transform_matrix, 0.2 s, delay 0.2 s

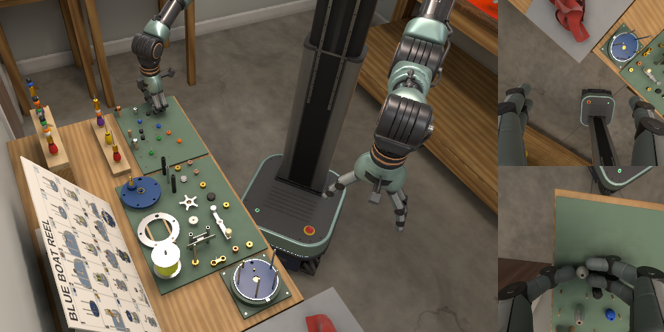R 303 -478 -1, 0 0 -100, 47 88 0, 12, tips 0 -15 129, 12 14 130, -12 14 131. L 656 237 311, 0 0 -100, 0 -100 0, 126, tips 0 75 145, 12 -74 147, -12 -74 147. Base. Camera 1242 185 1007, -63 -21 -75, -39 92 7
right matrix: -0.881 0.473 0.003 0.303 0.473 0.881 -0.003 -0.478 -0.004 -0.001 -1.000 -0.001; gripper: 0.012; thumb: 0.000 -0.015 0.129; index: 0.012 0.014 0.130; middle: -0.012 0.014 0.131
left matrix: 1.000 -0.001 -0.002 0.656 -0.001 -1.000 0.002 0.237 -0.002 -0.002 -1.000 0.311; gripper: 0.126; thumb: 0.000 0.075 0.145; index: 0.012 -0.074 0.147; middle: -0.012 -0.074 0.147
base: 0.000 0.000 0.000

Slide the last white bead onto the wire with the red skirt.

right gripper: 0.004; index: 0.012 0.006 0.130; middle: -0.012 0.010 0.131
left matrix: 1.000 -0.001 -0.001 0.656 -0.001 -1.000 0.001 0.237 -0.001 -0.001 -1.000 0.311
